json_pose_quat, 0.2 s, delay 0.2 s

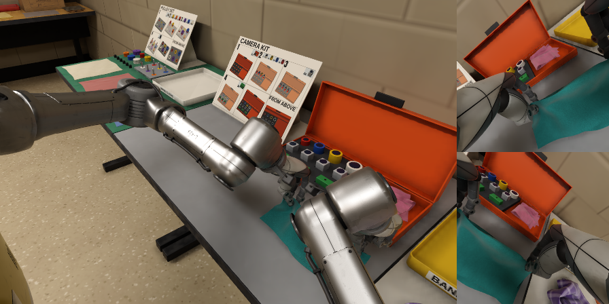R 677 -111 72, -1 0 -100, 100 8 -1, 0, tips 17 39 135, 18 53 135, 7 48 67, -12 47 60. L 659 77 62, -1 0 -100, -100 -8 1, 0, tips 19 -51 130, 26 -64 136, 2 -54 132, -11 -47 61. Base. Camera 227 -313 585, 45 70 -56, 84 -55 0
{"right": {"position": [0.677, -0.111, 0.072], "rotation": [0.003, -0.677, -0.736, 0.003], "gripper": 0.000, "thumb": [0.017, 0.039, 0.135], "index": [0.018, 0.053, 0.135], "middle": [0.007, 0.048, 0.067], "ring": [-0.012, 0.047, 0.060]}, "left": {"position": [0.659, 0.077, 0.062], "rotation": [0.003, 0.736, -0.677, -0.003], "gripper": 0.000, "thumb": [0.019, -0.051, 0.130], "index": [0.026, -0.064, 0.136], "middle": [0.002, -0.054, 0.132], "ring": [-0.011, -0.047, 0.061]}, "base": [0.000, 0.000, 0.000]}

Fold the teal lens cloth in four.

{"right": {"position": [0.708, -0.107, 0.047], "rotation": [0.001, -0.677, -0.736, -0.001], "thumb": [0.023, 0.081, 0.113], "index": [0.027, 0.015, 0.110]}, "left": {"position": [0.686, 0.080, 0.042], "rotation": [0.002, 0.737, -0.676, 0.000], "thumb": [0.022, -0.076, 0.116], "index": [0.022, -0.043, 0.126], "middle": [0.006, -0.043, 0.126]}}
